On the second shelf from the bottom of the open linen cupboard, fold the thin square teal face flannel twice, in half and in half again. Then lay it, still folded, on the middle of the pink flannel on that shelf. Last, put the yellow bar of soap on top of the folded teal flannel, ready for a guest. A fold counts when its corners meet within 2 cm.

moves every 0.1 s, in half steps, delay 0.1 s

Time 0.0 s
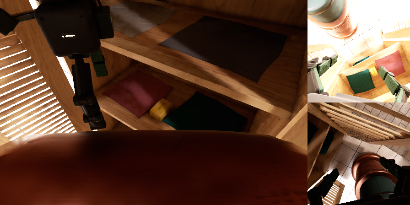C546 R504586251500600500516500401138e482504167 L476565314500600500484500599138e388499326

hold
R496500490 L500506494
R490500477 L498518486
R478500453 L496538471
R469500431 L496556459
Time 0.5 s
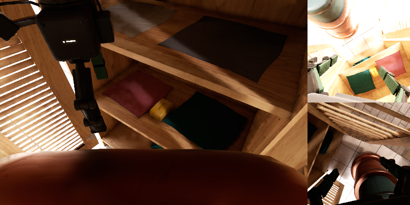C546 R502586248500600500516500401138e480505162 L476568312500600500484500599138e388500324

R460500415 L495568449
R458500409 L495572446
R457500408e472498407 L495564451
R458500409 L497548463
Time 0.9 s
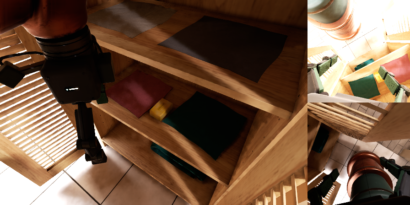C546 R495586231500600501516500401138e474506145 L475581303499600500484500599138e388503318

R463502421 L499528477
R472502440 L501512489
R484500463 L500504497
R493500482
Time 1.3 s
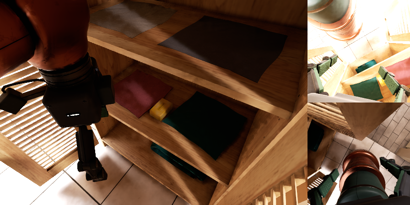C546 R489586219500600501516500401138e470505133 L475585300500600500484500599138e389504316

hold
hold
R500500500
hold
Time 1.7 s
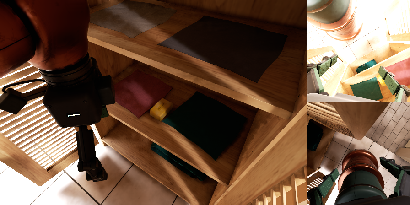C546 R489586218500600500516500401138e470505133 L475585300500600500484500599138e389504316

hold
L503502503502506499500
L508502509507512496500e502502496
L514504517512522495500e501504489
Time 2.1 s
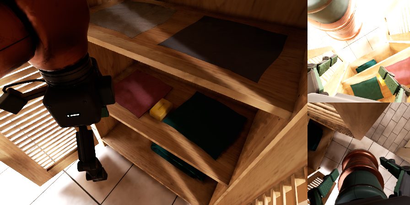C546 R489586219500600500516500401138e470505133 L476585301501600503489498599138e389504316

L521506521515530493500e501506483
L526506527521540490500e502506485
L532504533526550490500e501508483
L537500537533560492500e503508479
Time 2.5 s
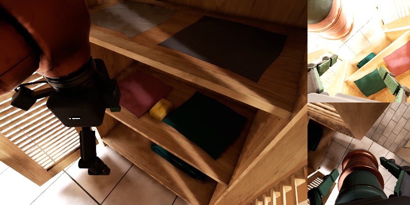C546 R489586219500600500516500401138e470505133 L480586305508599512511487598138e389505313

L542498535537568494500e505508475
L546492532543574494500e503510473
L549488529547578499500e503510470
L552482523554582504500e505510469
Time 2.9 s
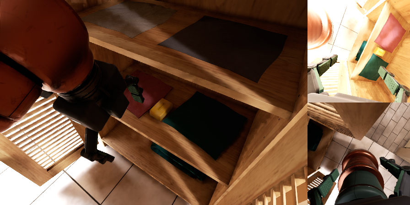C546 R489586219500600500516500401138e470505133 L489585312522592533558460571138e390507309

L556474515556586507500e505510466
L555470505560588511500e504510468
L556466494563586514500e504508468
L555466484565584517500e505508469
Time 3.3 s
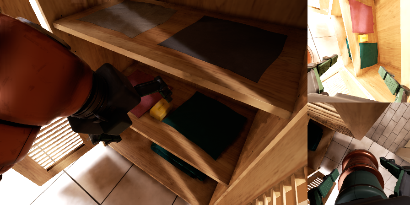C546 R489586219500600500516500401138e470505133 L498580313537580548584450519138e391509303

L553464475565578517500e505506469
L549464468564574519500e503506473
L544466462560568520500e503506473
L540470460557560519500e504506478
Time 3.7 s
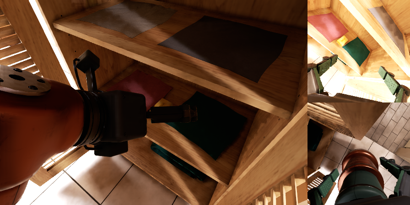C546 R489586219500600500516500401138e470505133 L508573308553564556584466458138e392510298

L534474460553552518500e504504480
L528476462546544513500e502502485
L524480466536536511500e501502486
L516486473526526509500e501502492
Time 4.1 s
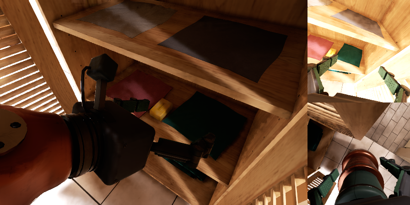C546 R489586219500600500516500401138e470505133 L514569300565552556568495427138e393511294

L511492482518516505500e502500496
L505496493510508502500
L502498499
hold
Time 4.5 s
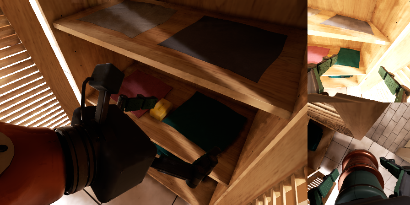C546 R489586219500600500516500401138e470505133 L515568298567550555564500423138e394511294

hold
L500502500
R500508500e489514502 L498508501e497508500
R500518500e474530504 L498518501e499518498
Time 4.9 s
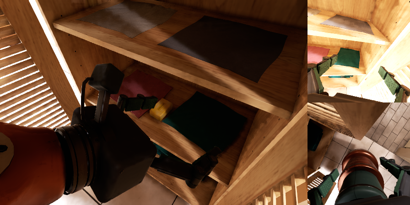C546 R489587219500600500516500401138e469505133 L515569299567550555564500423138e394511294

R499532498e466546506 L498532501e499532498
R498542501e464556507 L499542498e500540500
R498552501e464562510 L499554498e502546499
R500560500e465562512 L500560500e503548500
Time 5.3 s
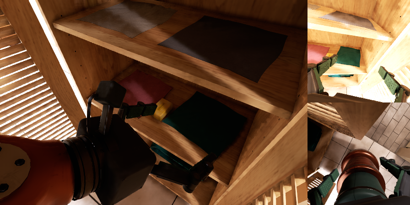C546 R489594219500600500516500401138e463515135 L515576298567550555564500423138e394518293

R500556500e473558508 L500556500e503548500
R499550498e478556506 L500550500e501546502
R499546498500500500500e481554506 L500546500e500546500
R497548500e481554506 L500548500e500546500
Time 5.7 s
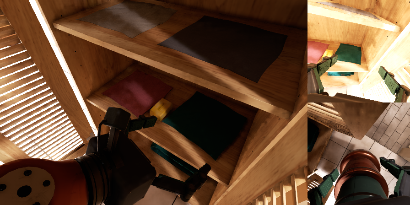C546 R489604218500600500516500401138e458526136 L515586299567550555564500423138e394527293

R500546500e482554507 L500546500e500546500
R500548500e482554507 L500546500e501546502
R500546500e485554507 L500544500e501546502
R500548500e485554507 L500546500e501546502
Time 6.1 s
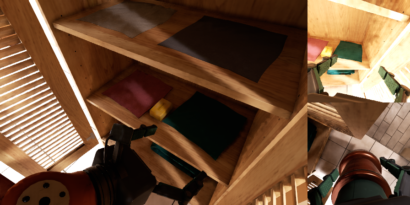C546 R489613218499600500516500401138e455536137 L515595299567550555564500423138e394535294

R500546500e485554507 L499548498e500546500
R500548500e482554507 L500550500e500546500
R500550500e481554509 L500550500e501546502
R498548501e481554509 L500548500e501546502
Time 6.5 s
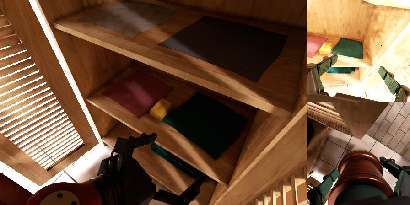C546 R489624218499600500516500401138e452546139 L515605298567550555564500423138e394544294

R498548501e481554509 L500548500e501546502
R500546500e479554510 L500548500e500546500
R502548499e478554511 L500548500e500546500
R500544500e475554514 L502542499e500546500
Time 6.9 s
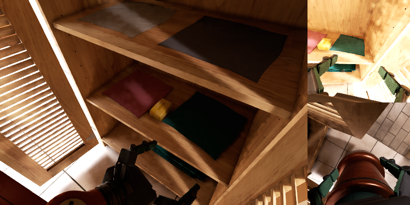C546 R489632218499600500516500401138e448556140 L515613298567550555564500423138e394553294

R501534502e475552514 L502532499e497544500
R501522502e472538517 L503520500e497530500
Re475520514 Le497514500
hold
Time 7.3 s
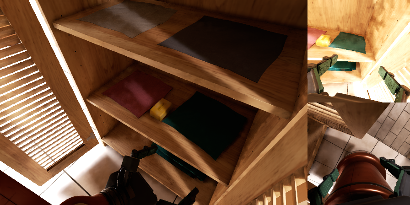C546 R489636219500600500516501401138e443563143 L515618298567550555564500423138e394559294

hold
L501504502500500500460
L511504506498506501460
L522508516498512501460
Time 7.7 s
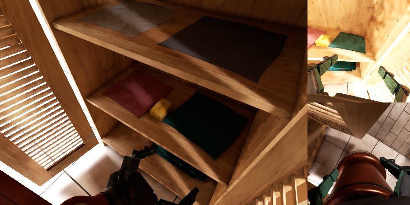C546 R489636219500600500516500401138e443563144 L516618299568550554562500422127e394559294

R500500500 L541512528500520503460
L556518536498526504460
L567520543497530505460
L569520543497532505460
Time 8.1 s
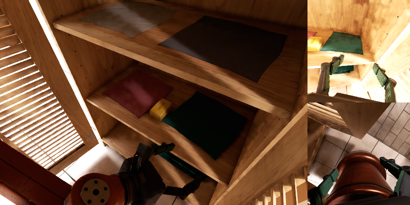C546 R489636219500600500516500401138e443563144 L525621305573552544551501414095e399559305

L569520546497532505460
L569520546497534505460
L569522546497534505460
L567522543497532505463
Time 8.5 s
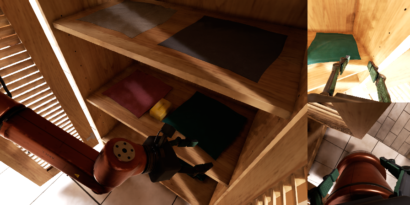C546 R489636219500600500516500401138e443563144 L538625313579555526531500405059e409556321

L563526535498526507500
L556530528498518507500
L544530517
L529526509498504504500
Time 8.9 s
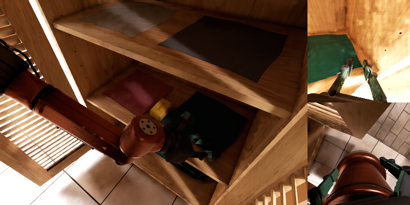C546 R489636219500600500516500401138e443563144 L549630319580558516519500402031e420554328

hold
L504506502
hold
L500500500
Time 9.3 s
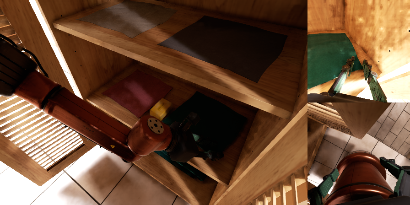C546 R489636219500600500516500401138e443563144 L551632320579559515518500402031e422555328

hold
hold
L500504500
L500510500
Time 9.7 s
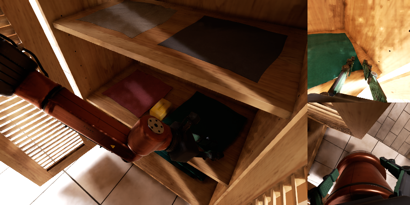C546 R489636219500600500516500401138e443563144 L551632320579559515518500402031e422555328

L499514498
L499514498
L498514501
L500512500
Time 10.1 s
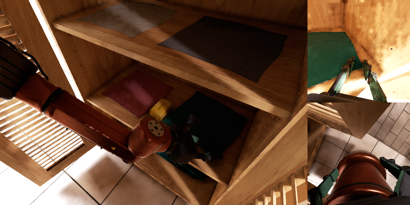C546 R489636219500600500516500401138e443563144 L551635320579559515518500402031e423556326

L500514500
L500500500
hold
hold
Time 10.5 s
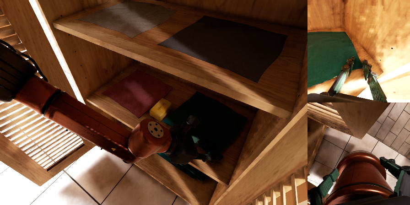C546 R489636219500600500516500401138e443563144 L551635320579559515518500402031e423556326

hold
hold
hold
L498502501
